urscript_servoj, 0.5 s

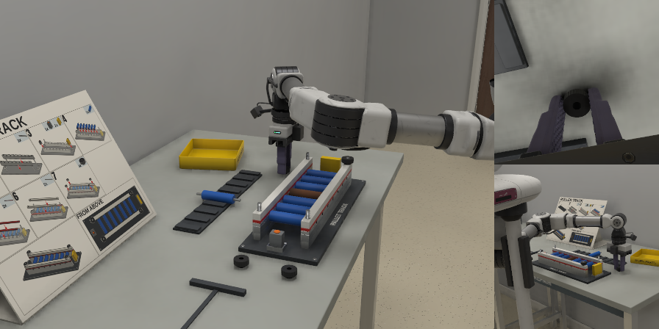R joints -9 97 89 95 83 90 -62, 659 -336 837, 0 1 -100, -41 -91 -1, 27. Torso joints 530. Base. Camera 812 1077 1354, -4 -94 -34, -100 4 -1
servoj([-0.1518, 1.6912, 1.5575, 1.6529, 1.4547, 1.5793, -1.0765])
rq_move(193)
set_torso([0.530])
set_base([0.000, 0.000, 0.0000])

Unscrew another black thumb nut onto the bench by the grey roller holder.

servoj([-0.1529, 1.6897, 1.5561, 1.6498, 1.4520, 1.5786, -1.0763])
rq_move(163)
set_base([0.000, 0.000, -0.0003])
